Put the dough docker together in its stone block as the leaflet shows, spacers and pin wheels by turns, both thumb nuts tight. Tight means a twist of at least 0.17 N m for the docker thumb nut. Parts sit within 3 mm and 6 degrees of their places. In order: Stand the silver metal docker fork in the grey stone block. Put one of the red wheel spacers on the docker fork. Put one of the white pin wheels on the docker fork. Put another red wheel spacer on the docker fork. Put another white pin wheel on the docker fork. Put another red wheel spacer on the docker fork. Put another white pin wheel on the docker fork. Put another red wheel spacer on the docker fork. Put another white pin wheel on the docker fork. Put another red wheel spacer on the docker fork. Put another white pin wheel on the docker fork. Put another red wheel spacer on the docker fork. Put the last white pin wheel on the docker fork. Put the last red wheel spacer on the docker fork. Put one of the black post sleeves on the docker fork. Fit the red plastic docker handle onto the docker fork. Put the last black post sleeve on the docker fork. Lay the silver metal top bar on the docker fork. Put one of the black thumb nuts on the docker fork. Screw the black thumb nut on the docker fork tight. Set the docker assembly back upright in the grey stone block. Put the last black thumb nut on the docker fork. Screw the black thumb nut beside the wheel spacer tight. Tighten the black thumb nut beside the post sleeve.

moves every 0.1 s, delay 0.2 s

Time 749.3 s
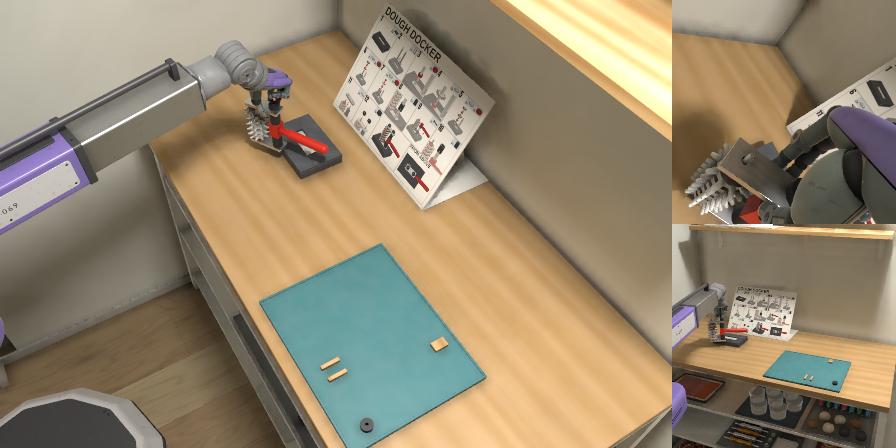C552 R459759534500600499552500586027t515525622i523567623m506568623r492529564l483531557e428710491

R516498500500513500500
R515497500500513500500
R516497500500512499500
R517497501500512499500
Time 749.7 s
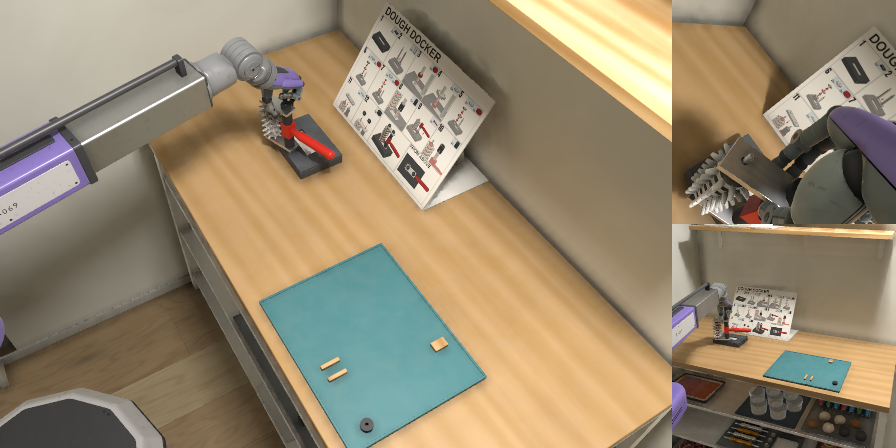C552 R466759534500600499566500575027t515525622i523567623m506568623r492529564l483531557e431710494

R516498500500512500500
R514498500500511500500
R512498500500510499500
R511498500500508499500
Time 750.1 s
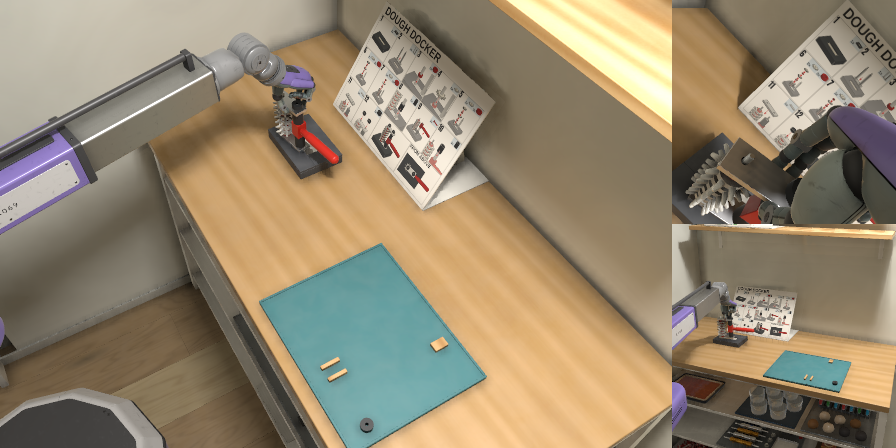C552 R473759535500600499578500563027t515525622i523567623m506568623r492529564l483531557e434709498

R509499500500506500500
R506500499500505500500
R503500499
R500500499
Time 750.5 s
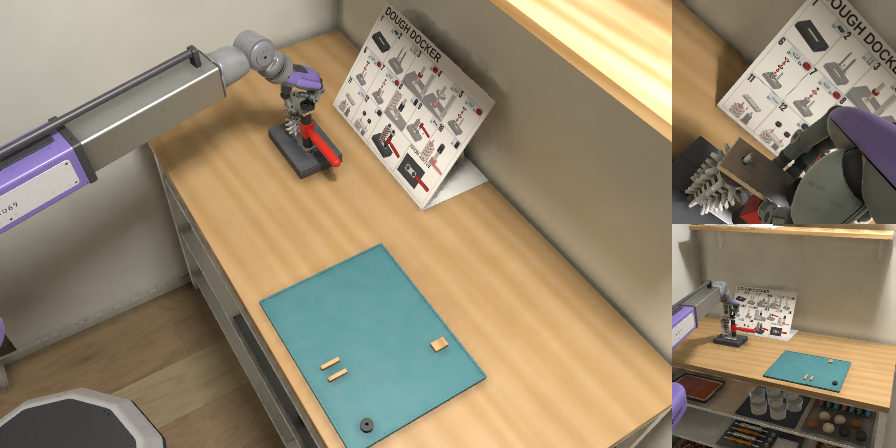C552 R478759536500600499585500553027t515525622i523567623m506568623r492529564l483531557e437710501

R500500499
hold
hold
hold
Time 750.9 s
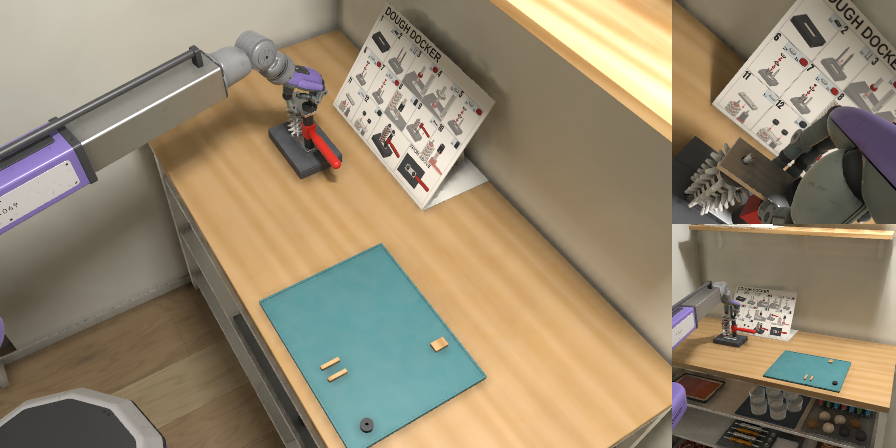C552 R479760536501600499586500551027t515525622i523567623m506568623r492529564l483531557e437710502

hold
hold
hold
hold
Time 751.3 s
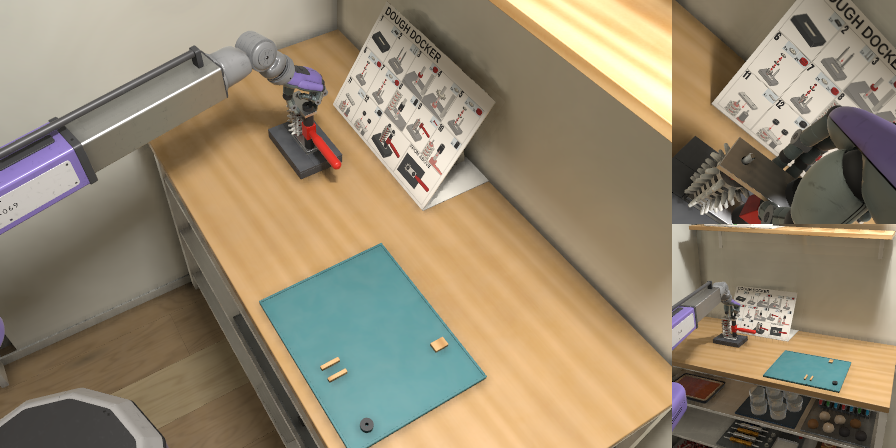C552 R479760536501600499586500551027t515525622i523567623m506568623r492529564l483531557e437711502

hold
R499498499
hold
R499499500
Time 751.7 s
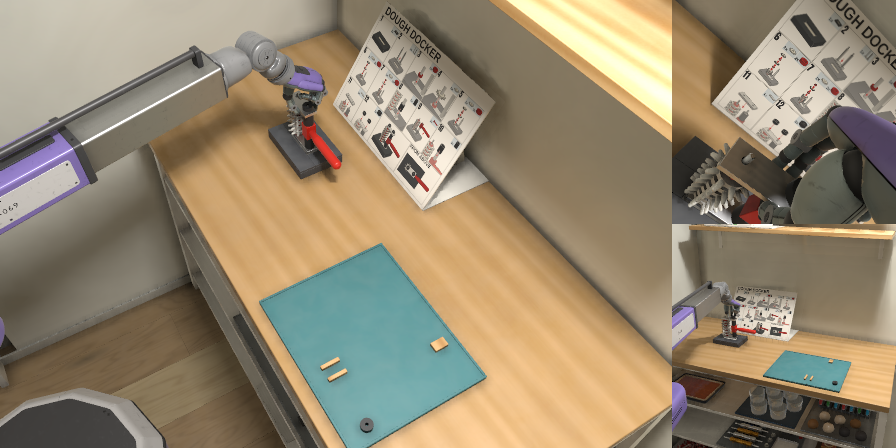C552 R479760536501600499586500551027t515525622i523567623m506568623r492529564l483531557e437711502

hold
R499499500
R499499499
R499499499
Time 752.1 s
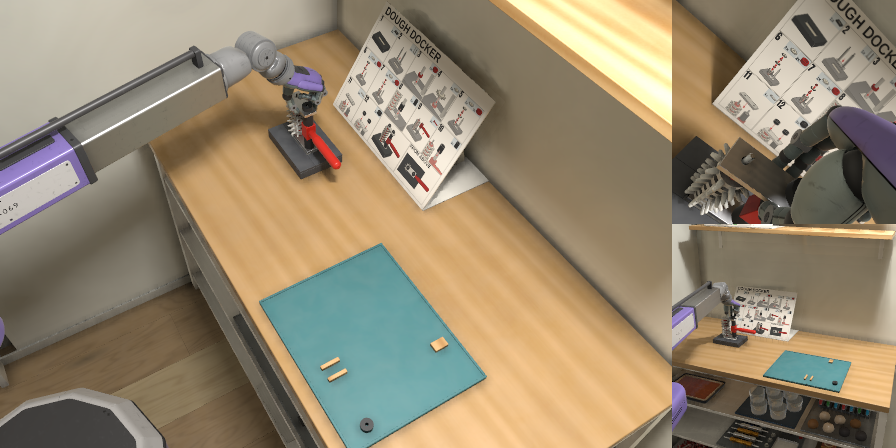C552 R478760536501600499586500551027t515525622i523567623m506568623r492529564l483531557e437711502

hold
Rt502516495m500492498
Rt501508497i500495499
Rt501505498i500496500m500496499
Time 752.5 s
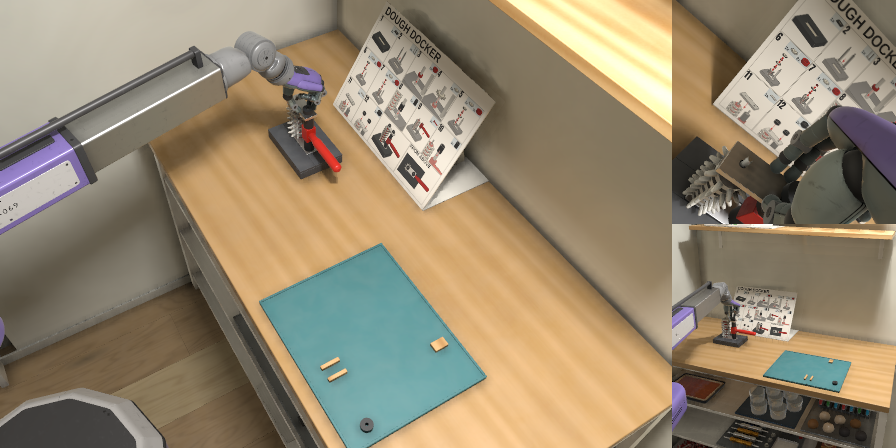C552 R478760536501600499586500551015t515534620i523562622m506564621r492529563l483531557e437711502

Rt501503499i500498500m500498499
R499499499t500499500i500501500m501500500
R499495499t500498500r500501501l500500503
R499491499t500496501i500502501m500501501r500501504l500500504
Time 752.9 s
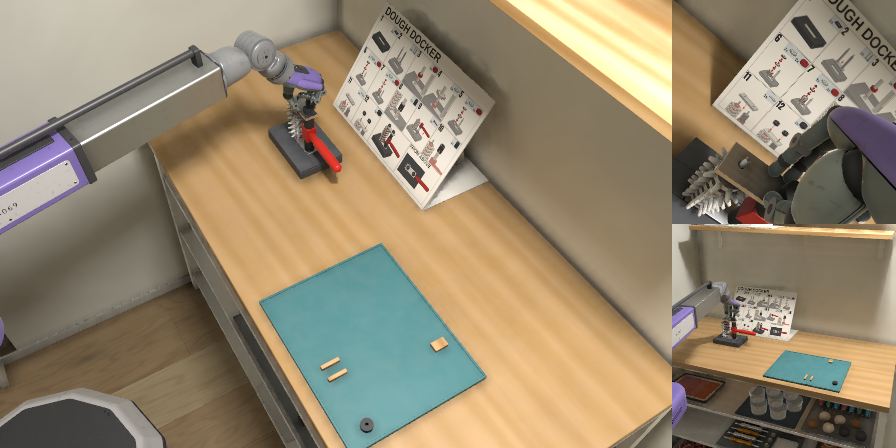C552 R478760536501600499586500551014t515533620i523562622m506564622r492529563l483531557e437711502

R499487498t500496501r500501505l500500506
R499487498t500497502i501504501m500503501r499501508l499501508
R500488499
R500489500
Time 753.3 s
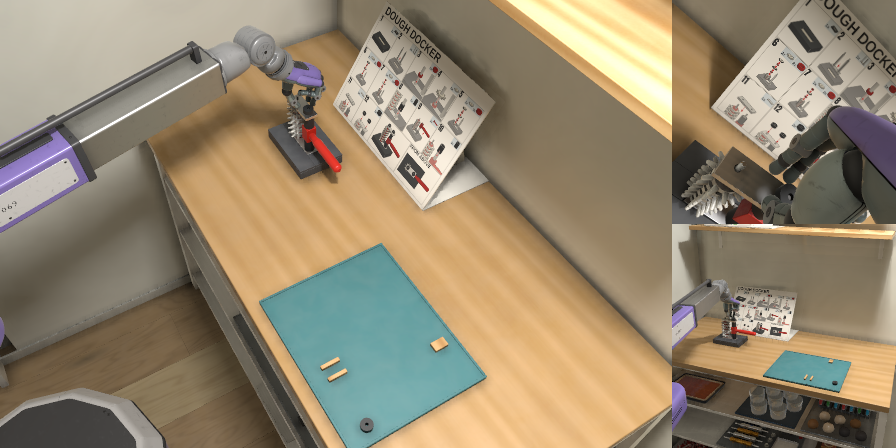C552 R478757536501600499586500551020t515529621i523564623m506565623r492530568l483531562e437708502

R500489500r500501503l500501502
R500491499r500501503l500501502
Rr500501505l500501504
hold
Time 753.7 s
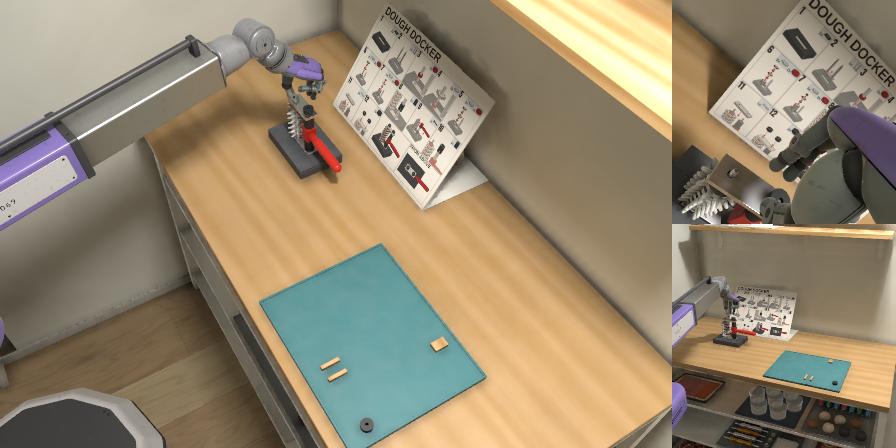C552 R478753536501600499586500551024t515528622i524567623m506567623r491531574l482532567e437704502

Rr500500502
hold
R499498499
R498498498
R497499497 B503500500
R496499495 B505500500
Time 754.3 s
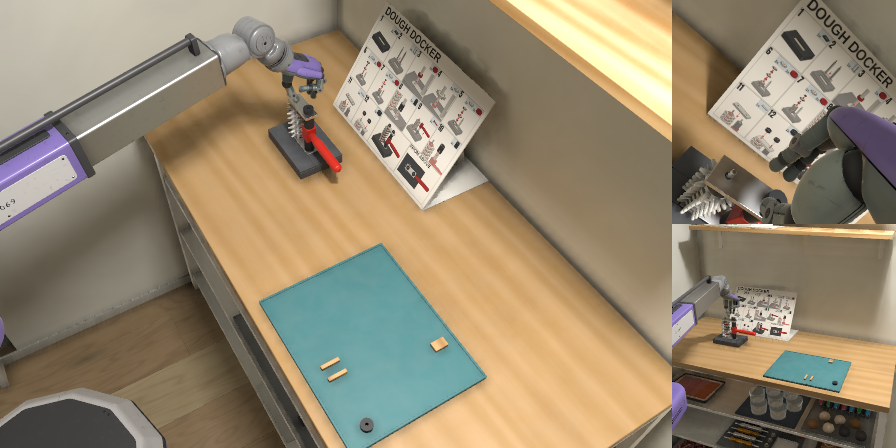C552 R478752536501600499586500551024t515528622i524567623m506567623r491531578l482533571e437704502

R495500494 B507500500
R493499492 B509500500
R492499491 B510500500
R491499490 B512500500
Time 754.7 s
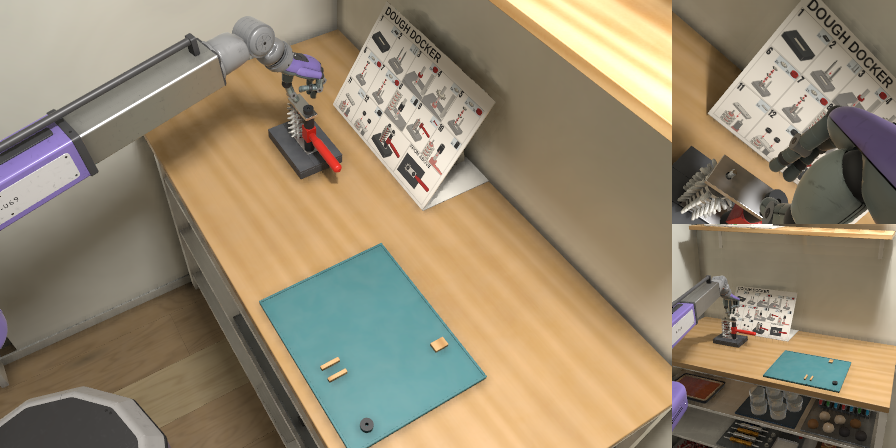C552 R478752536501600499586500551024t515528622i524567623m506567623r491531578l482533571e437704502

R489498489 B513501500
R489499488 B514501500
R488499487 B515500500
R489499487 B516500501
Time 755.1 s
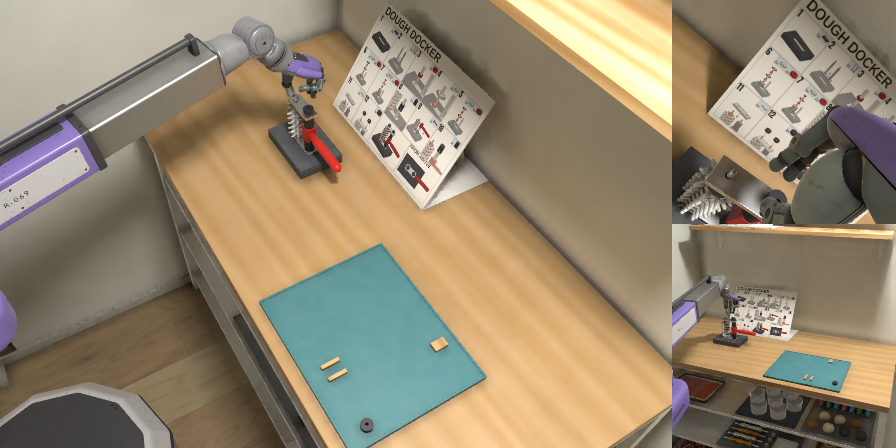C552 R478752536501600499586500551024t515528622i524567623m506567623r491531578l482533571e437704502

R488499487 B516500501
R487499487 B515500500
R488499487 B515500500
R489498487 B515501500
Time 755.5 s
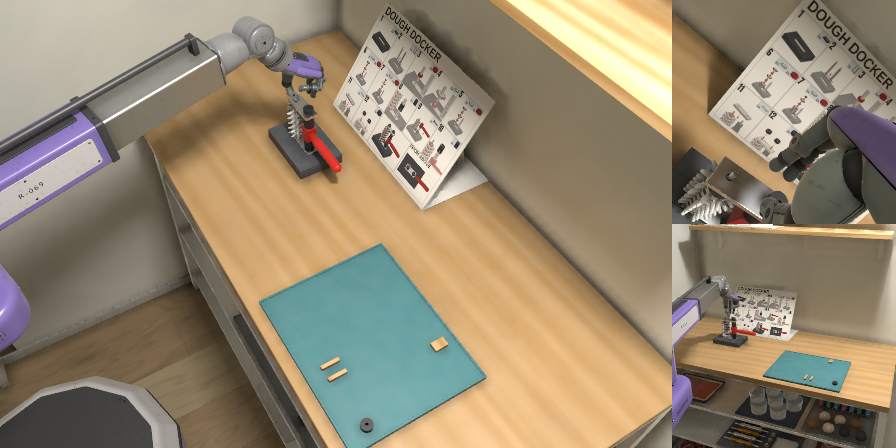C552 R478752537501600499586500551024t515528622i524567623m506567623r491531578l482533571e437704503

R490499489 B514501500
R490499489 B513500500
R490499490 B511500500
R492499491 B510500500
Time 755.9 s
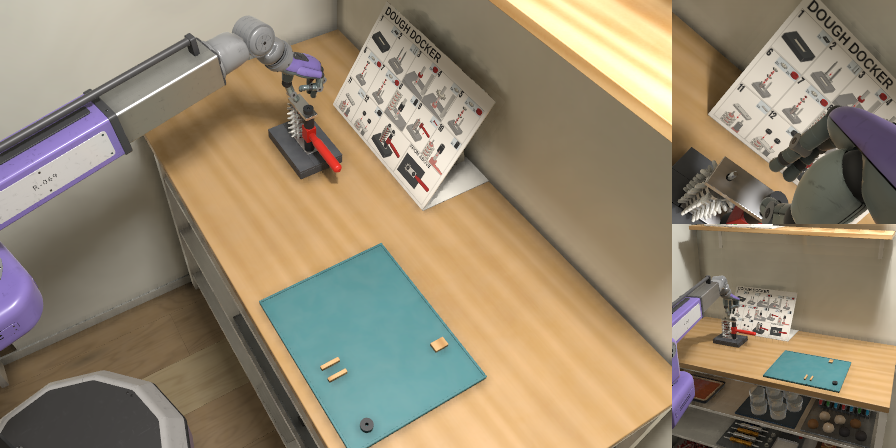C552 R478752537501600499586500551024t515528622i524567623m506567623r491531578l482533571e437704503

R493498493 B508500500
R496499494 B506500500
R496499495 B504500500
B503500500
